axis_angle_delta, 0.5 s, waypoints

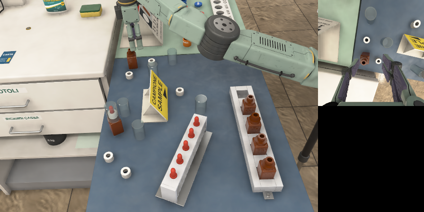R 824 -273 134, -2 -1 -100, -20 98 0, 60. Base. Camera 697 639 715, 5 -70 -71, -100 1 -8

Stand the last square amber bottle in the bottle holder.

position: 2.6 -1.9 -0.2; rotation: 0.04 -0.17 -0.98 5.1
base: 0.0 0.0 0.0
